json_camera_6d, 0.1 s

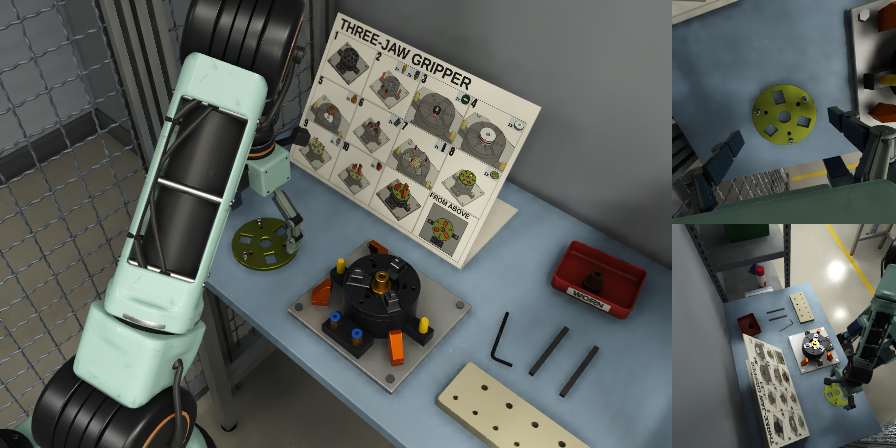R -125 4 1100, -1 67 74, 74 50 -45, 134. Base. Camera 867, 1 -67 -74
{"arm": {"position": [-0.125, 0.004, 1.100], "rotation": [0.676, -0.541, 0.499, 0.736, 0.504, -0.451], "gripper": 0.134}, "base": [0.000, 0.000, 0.000]}

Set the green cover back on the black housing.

{"arm": {"position": [-0.124, 0.016, 1.115], "rotation": [0.676, -0.541, 0.500, 0.737, 0.503, -0.452], "gripper": 0.134}, "base": [0.000, 0.000, 0.000]}
